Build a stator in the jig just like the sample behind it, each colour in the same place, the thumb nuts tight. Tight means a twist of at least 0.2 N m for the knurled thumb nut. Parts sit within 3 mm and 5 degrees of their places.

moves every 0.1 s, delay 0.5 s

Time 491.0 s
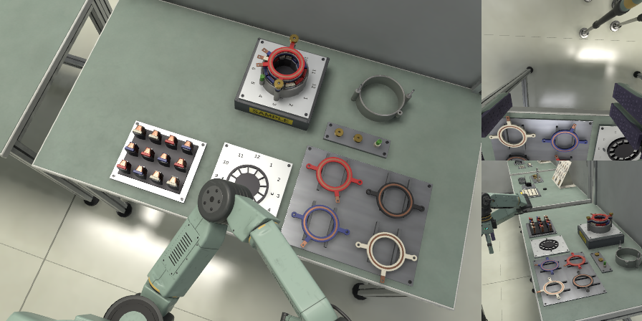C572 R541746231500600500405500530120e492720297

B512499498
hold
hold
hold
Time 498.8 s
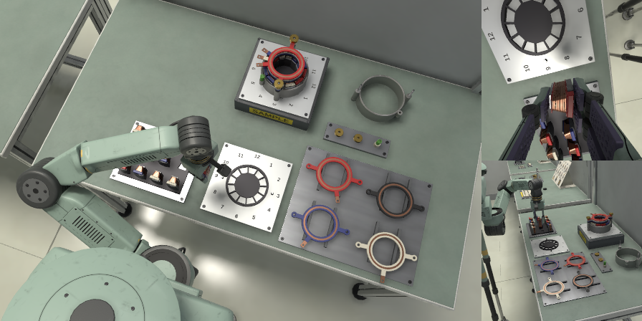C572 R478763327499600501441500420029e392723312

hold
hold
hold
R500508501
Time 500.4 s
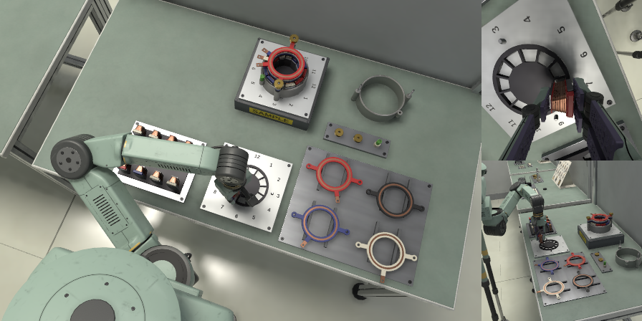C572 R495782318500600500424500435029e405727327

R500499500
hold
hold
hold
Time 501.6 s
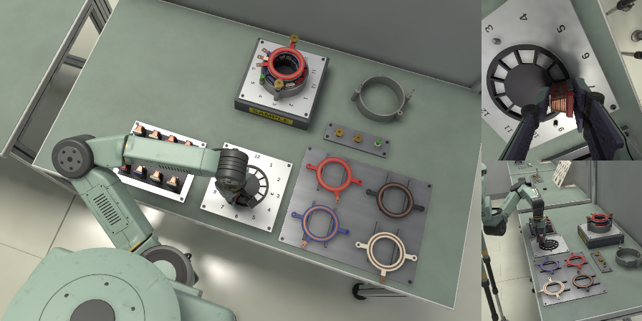C572 R495785318500600500424500435033e405728327

R497472500500499500500
R489455502500496500500
R474453505500491500500
R453470510500484501500
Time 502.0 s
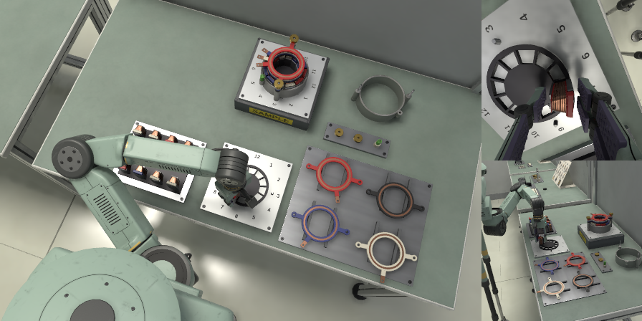C572 R495785318500600500424500435042e405728327

R437490513499479501500
R430499514499476500500e447522445
R431502513500476500500e453512433
R442508511500480501500e466504437
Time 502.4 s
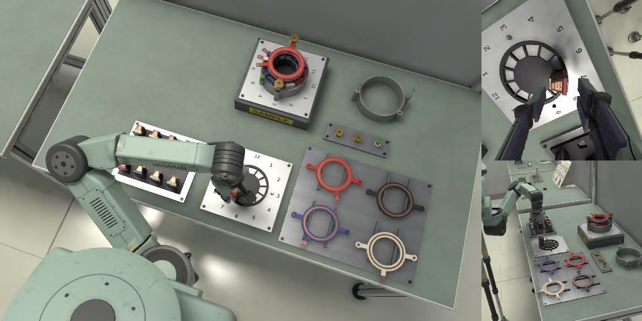C572 R492771318501600500427501432042e404724324

R456514508500485502500e479496447
R476518505500491501500e490494466
R489516502e496496483
R497509501
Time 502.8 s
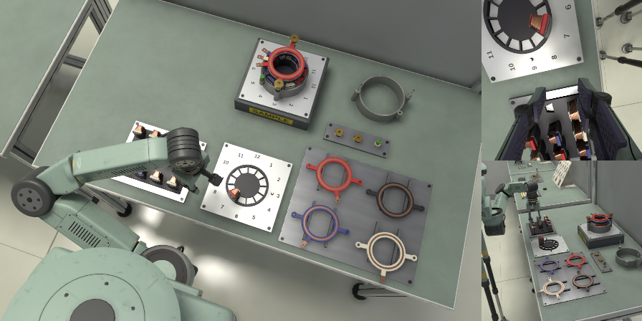C572 R467766324501600500450501413042e384730306

hold
hold
R500508500
R500516500
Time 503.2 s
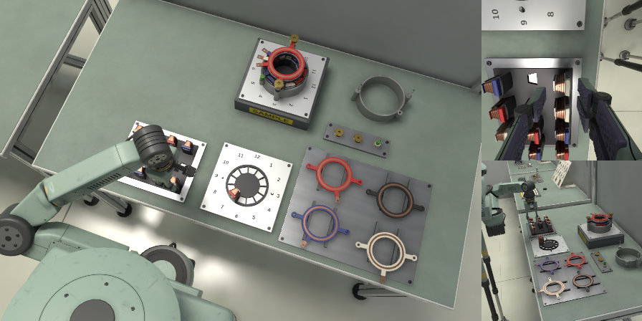C572 R452772326501600500467500406042e374730285

R500523500
R500524500
R500521499
R500514500
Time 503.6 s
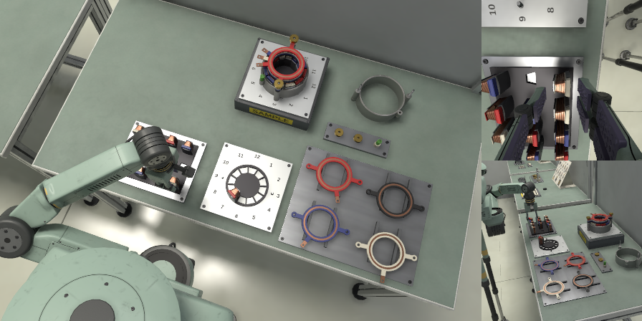C572 R451773327500600500467500406042e374730284

R500507500
R500502500
hold
R500500500500500500478
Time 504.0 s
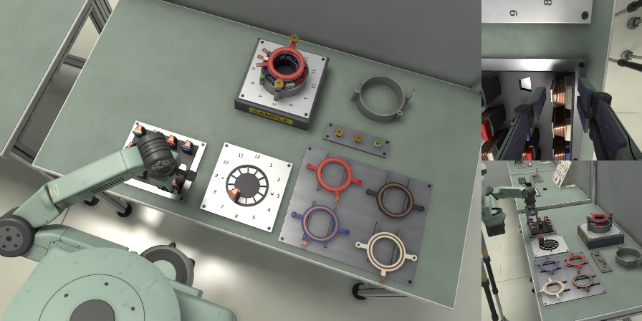C572 R451782327500600500467500406042e372734284

hold
hold
hold
hold
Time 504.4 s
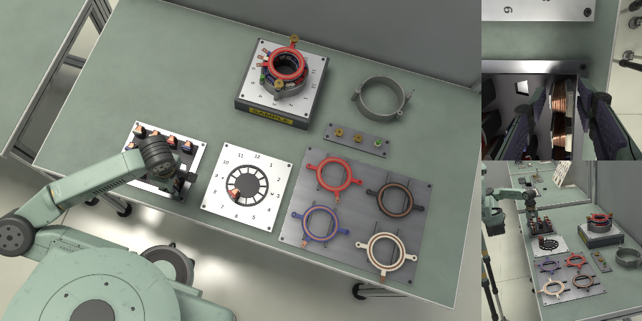C572 R451785326500600500467500406042e372735284

hold
hold
hold
hold
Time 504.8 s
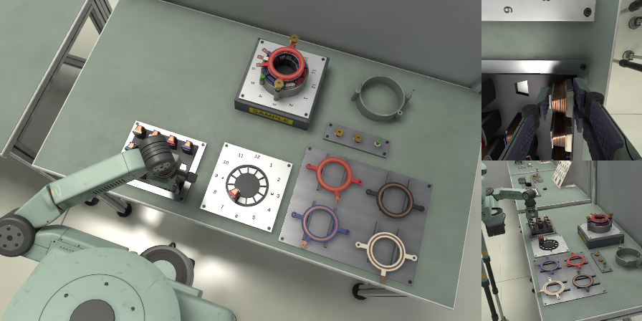C572 R451785327500600500467500406030e372735284

hold
R500488500
R500474500
R502454500500502500500
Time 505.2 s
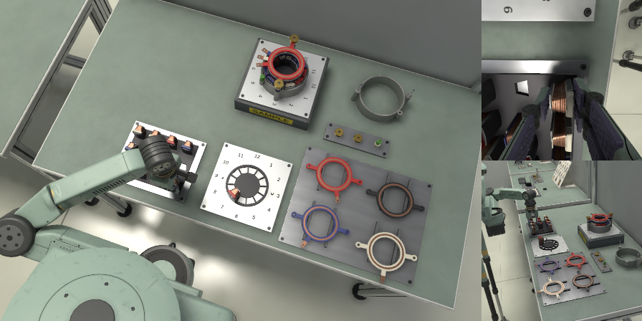C572 R451785326500600500467500406029e372735284

R508443500500506500500e512473506
R529455499500522500500e520476529
R552474497500539501500
R564494496499548501500
R567502496499550500500
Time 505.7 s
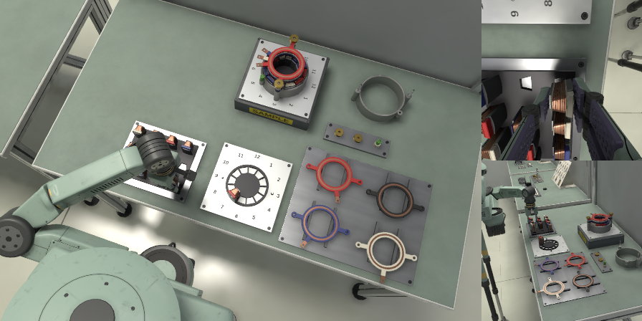C572 R451778326500600500467500406029e372733284

R558506496500544499500e544502557
R548508497500536499500e539503544
R531510498500523499500
R516512499500512499500
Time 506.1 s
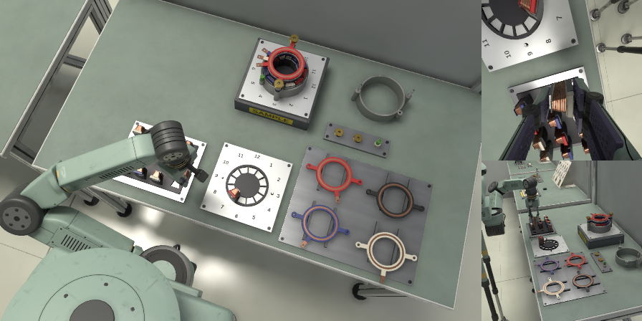C572 R466762326499600500433500425029e380724295

R505508500500505499500
R501503500500502499500
hold
hold
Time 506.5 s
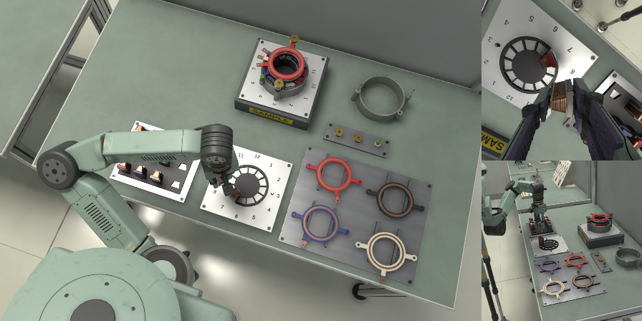C572 R488765324499600500403499474029e399724320

R501508500
R502517500
R502524499
R502524498
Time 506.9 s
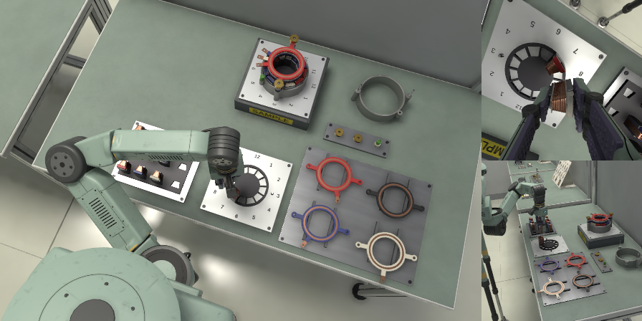C572 R491768324500600500402500482029e403726324

R502520499
R502515499
R501511499
R500510500
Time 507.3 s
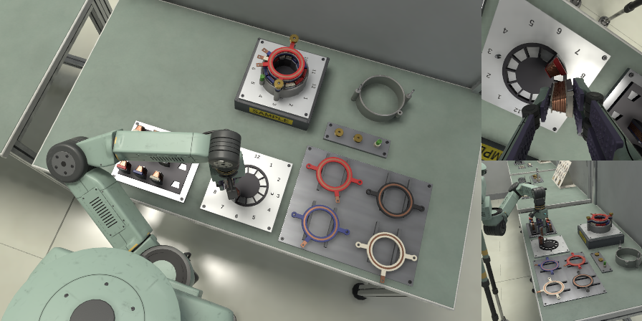C572 R491773324500600500402500482029e402728325

R500509500
R500508500
R500505500
hold
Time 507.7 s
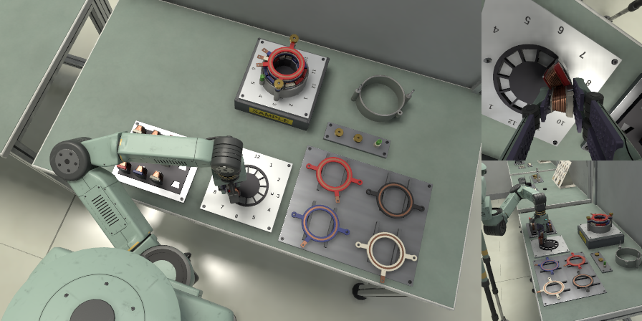C572 R492781323500600500402500482029e403731327

hold
R500501500500500500513
hold
hold
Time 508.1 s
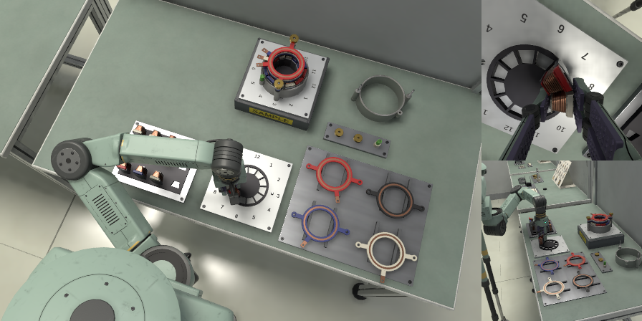C572 R492785323500600500402500481029e402733327

hold
hold
hold
R500494500
R500484500
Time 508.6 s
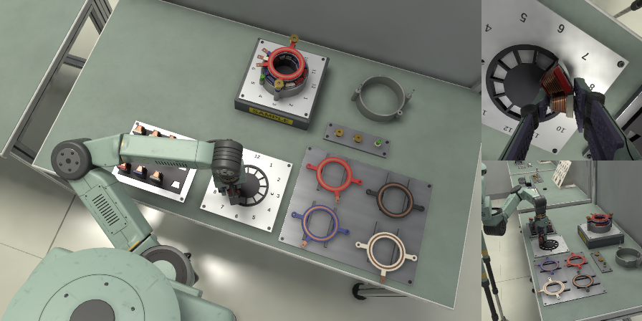C572 R492785323500600500402500481034e402733327

R497469501500498500500e499484492
R492454502500495500500
R475455503500486500500
R454472506500474500500
R438490508500465500500
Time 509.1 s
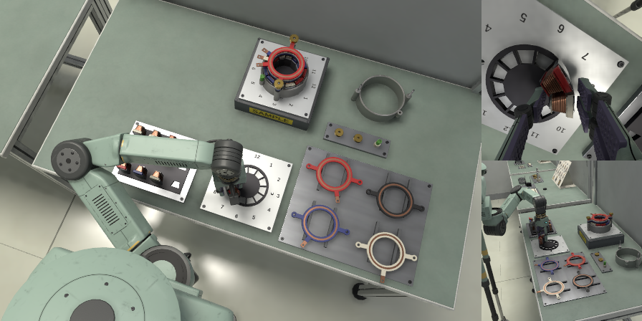C572 R492784323500600500402500481042e402733327

R432498509499462500500e451509439
R430500509499461501500e457509435
R433501509500462501500e466506435
R439504508500465501500e477496434
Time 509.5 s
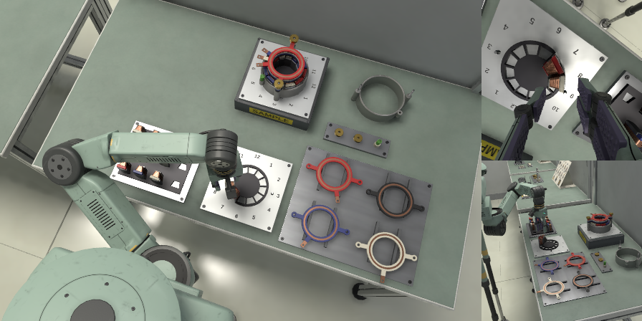C572 R488768324500600500404501473042e399726321

R451510507500472501500e486493445
R465515505500481501500e492499464
R483517503500491501500
R494514501500496501500
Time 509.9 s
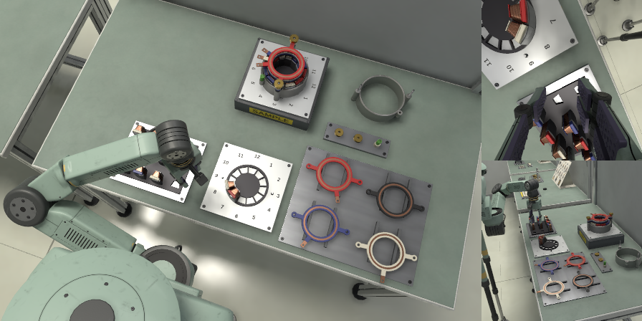C572 R461766328501600500430501429042e379730298

R499507500
hold
hold
hold
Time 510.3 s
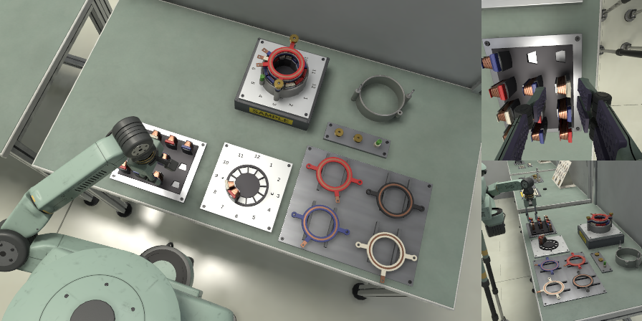C572 R441769331501600500464500407042e372730275

R500508500500501500500
R500516500
R500523500500501500500
R500524500500501500500
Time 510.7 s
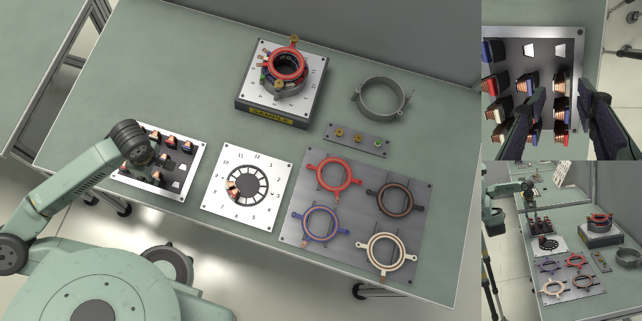C572 R439773331500600500467500405042e371731274

R501521500
R500515500
hold
R500502500
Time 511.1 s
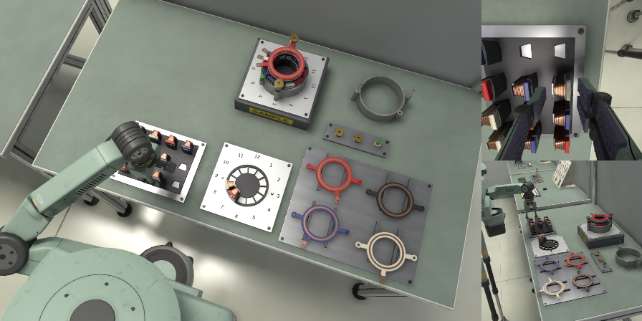C572 R439777331500600500466500406042e370733274

hold
R500500500500500500478
hold
hold
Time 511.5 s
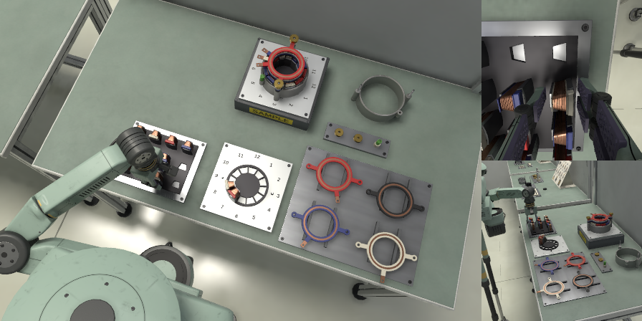C572 R439785331500600500466500406042e369737275

hold
hold
hold
hold
hold
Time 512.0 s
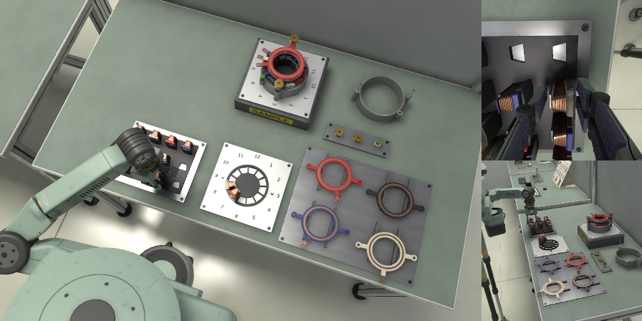C572 R439785331500600500466500406037e369737275

hold
hold
R500490500
R500478500
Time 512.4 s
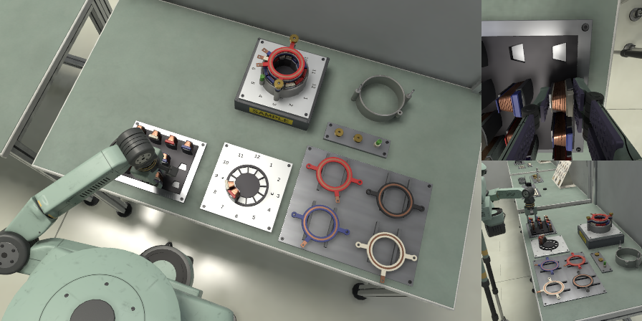C572 R439785331500600500466500406029e369737275

R501461500500501500500
R504449500500503500500
R519452500500516500500e512477519
R535466500500530500500e515484536
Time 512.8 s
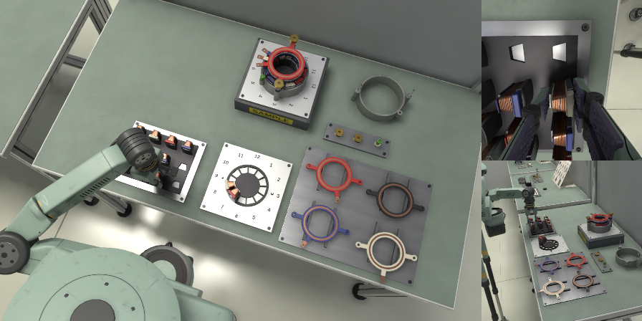C572 R439785331500600500466500406029e369737275

R549483501500541501500e519492553
R554497501500545500500e524500560
R557503500499547500500e528503562
R557504500499549499500e534506562
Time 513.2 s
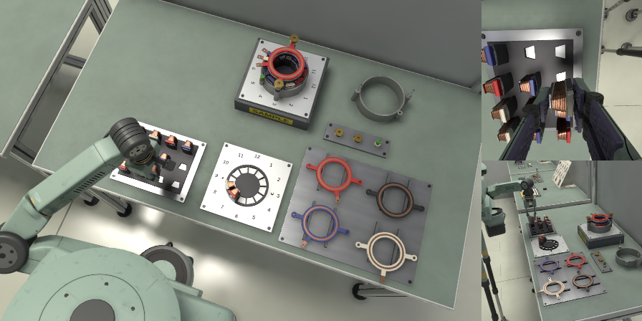C572 R440768331500600500462501407029e371731275

R555503501500547499500
R553503501500545499500
R546505500500538500500
R538507500500532499500e533507532
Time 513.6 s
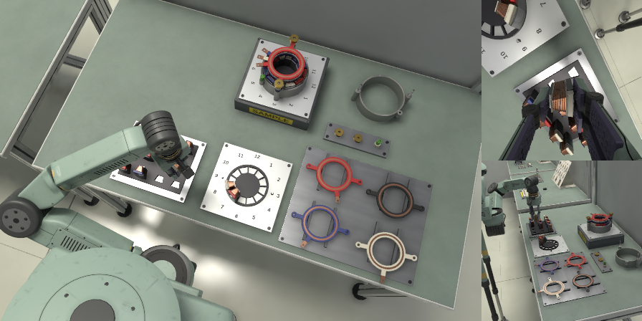C572 R460762331500600500417500444029e379727294

R523508500501520499500e518502515
R511510500501510499500e506499504
R504507500e500498499
Re499499499
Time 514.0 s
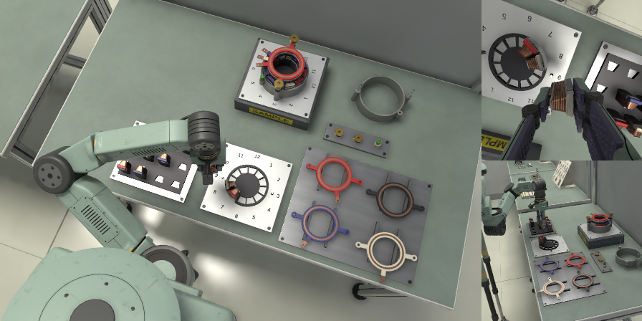C572 R483764331499600499400499508029e395729319

R499499500500500500500
R499499500
hold
R500501500
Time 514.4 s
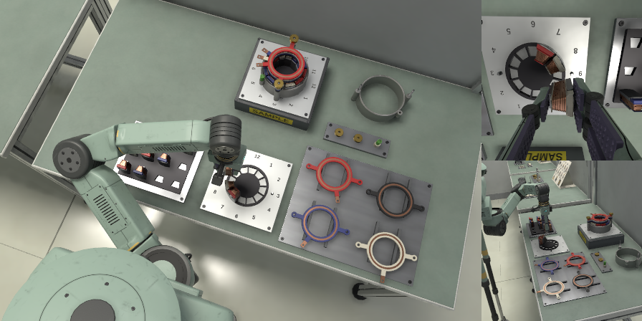C572 R492768331500600500406500533029e405730328

R500508500
R501516500
R502522499
R502524498
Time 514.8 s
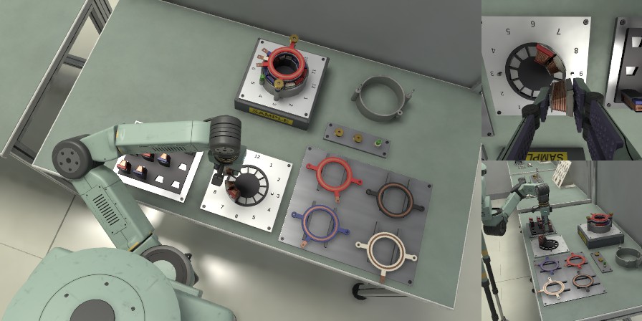C572 R492768331500600500406500533029e404730328

R501520498
R501516498
R501512499
R501510499
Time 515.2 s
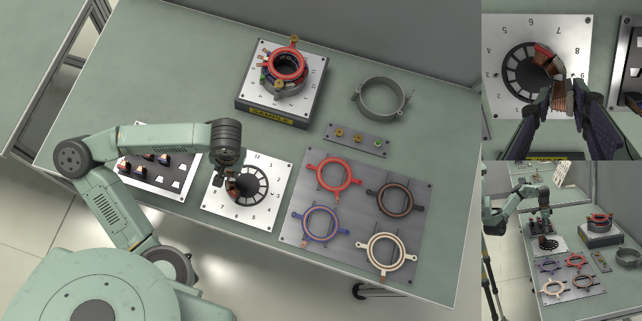C572 R492773331500600500406500533029e404732328

R500509500
R500508500
R500505500
hold
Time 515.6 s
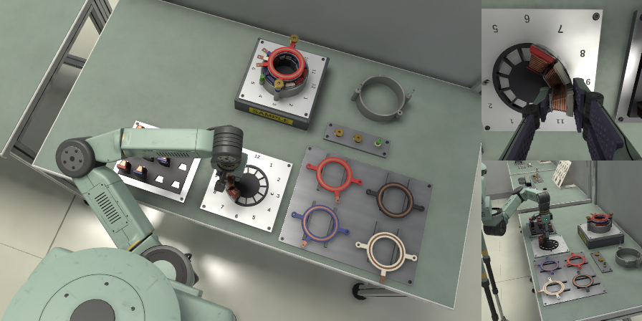C572 R493781330500600500406500533029e404736329

hold
R500499500
hold
hold
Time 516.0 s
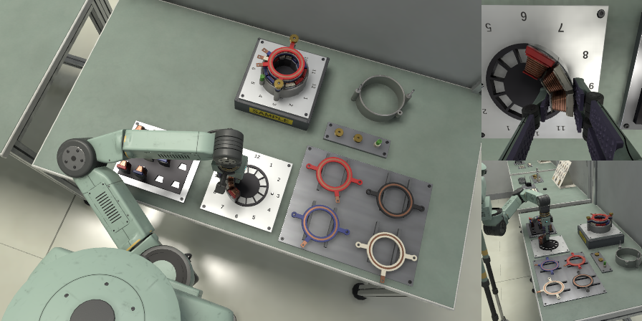C572 R493785330500600500406500533029e403738330

hold
R500500500500500500513
hold
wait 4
R500496500
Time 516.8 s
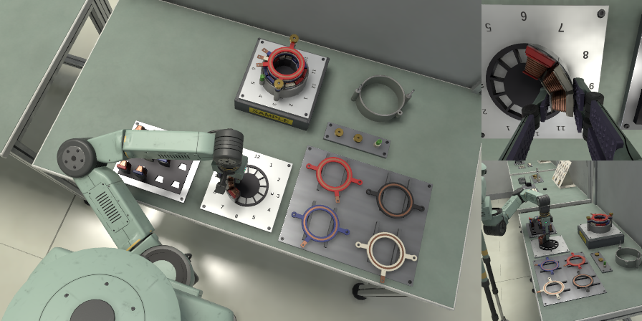C572 R493785330500600500406500533031e403738330

R500486500
R498472501500498500500
R493456505500491500500
R485454511500479500500
R475470518499464500500
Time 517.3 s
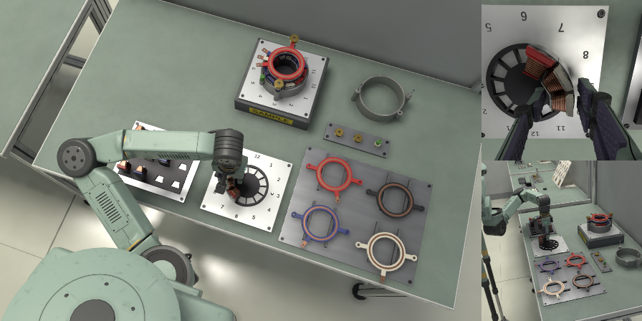C572 R493785330500600500406500533042e404738330

R466489525499452500500e474482467
R462499528500447500500e473483464
R462500528500447500500e478484466
R463499528500447500500e482485469
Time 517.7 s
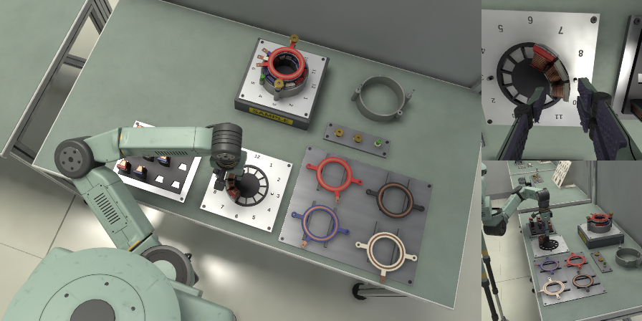C572 R492774331500600501404500528042e403733328

R464502527500450500500e486492476
R469508523501456501500e487506487
R474514519501464501500e490509492
R485518511500479500500
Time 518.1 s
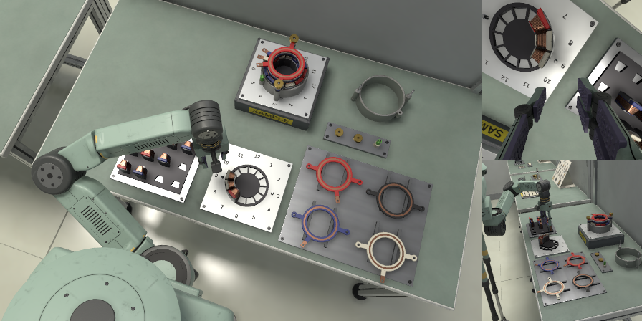C572 R479766340500600500405500468042e394725316

R494515504500491500500
R499508500
R501502500
hold
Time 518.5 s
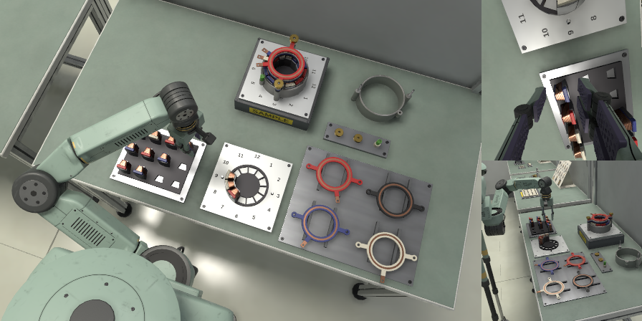C572 R465767351500600500449500414042e388722306

hold
R500508500
R500516500
R500523500
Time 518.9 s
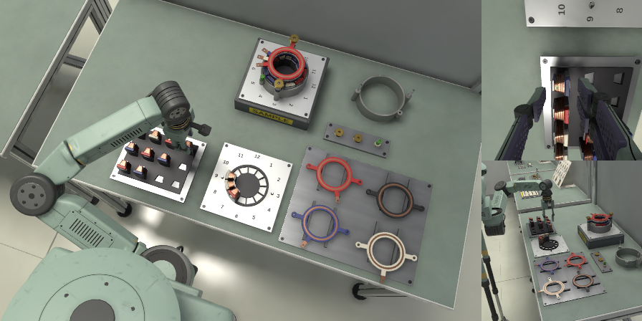C572 R461773354500600500467500405042e386725305

R500524500
R500522500
R500515500
R500507500
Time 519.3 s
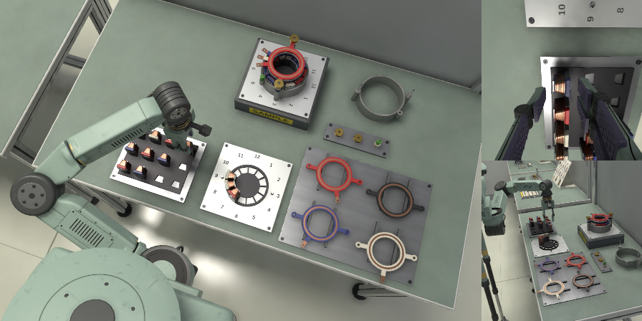C572 R461774354500600500467500406042e386725305

hold
R500500500
R500500500500500500478
hold
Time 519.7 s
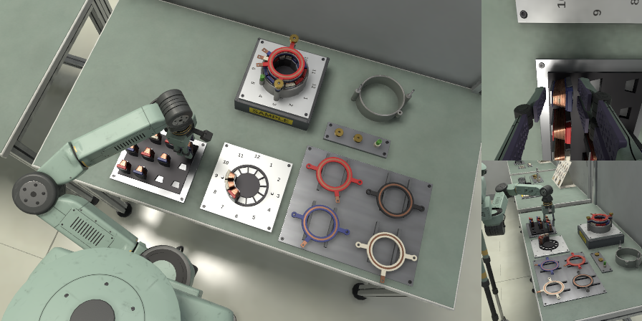C572 R461783354500600500467500406042e384729306

hold
hold
hold
hold
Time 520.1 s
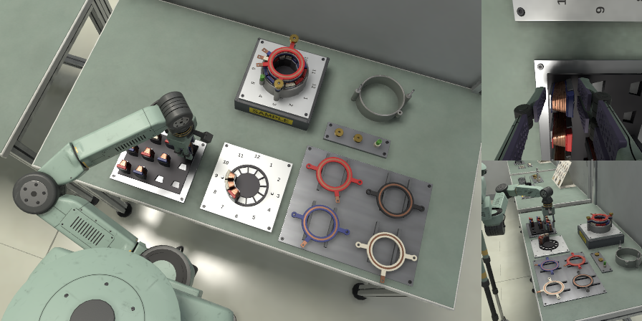C572 R461785354500600500467500406042e384730306

hold
hold
hold
hold
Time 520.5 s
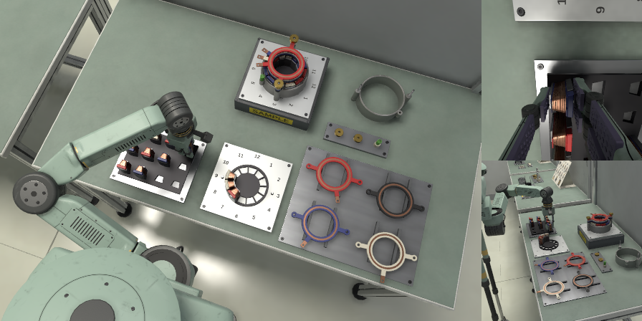C572 R461785354500600500467500406030e384730306

R500490500
R500477500
R501459500500501500500
R503447499500504500500
R511451495500518500500
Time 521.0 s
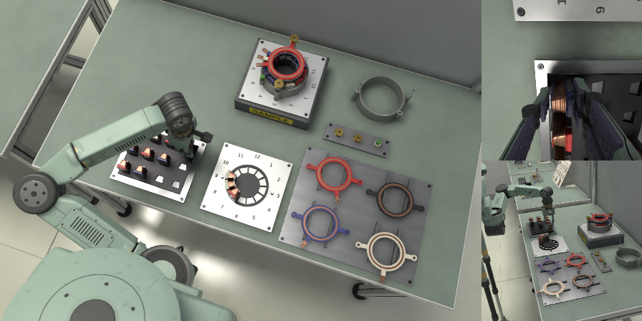C572 R461785354500600500467500406029e384730306

R520466490500534500500
R527484487500545501500
R528497487500548501500e513512525
R529503486500549500500e515515526
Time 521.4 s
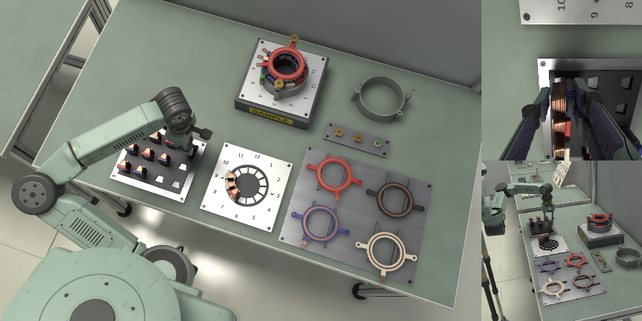C572 R461777354500600500467500406029e385727306

R529503486500549500500e516507521
R528502486500548500500e517500517
R528502486499549500500e519504520
R528502486499549500500e520502519
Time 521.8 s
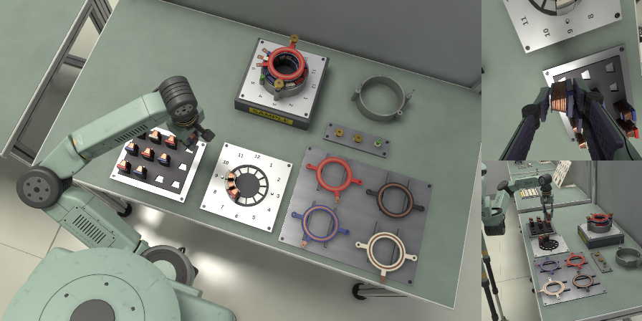C572 R468762351500600500432500427029e390724311

R528503487500548500500e521499517
R528504487500546499500e521504518
R524506488500541499500e520511519
R516509492500528500500e513509513
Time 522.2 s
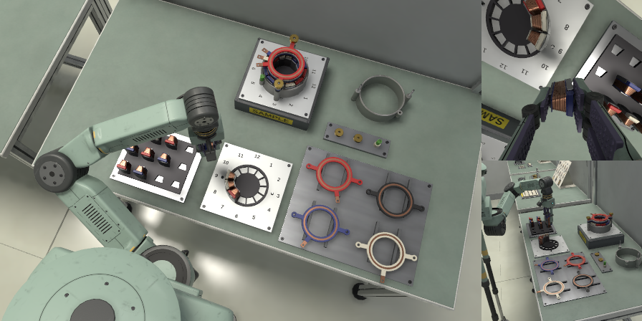C572 R480763345500600501401500489029e397727320

R508510495500515500500e506502505
R503506498500506500500e500499500
hold
hold
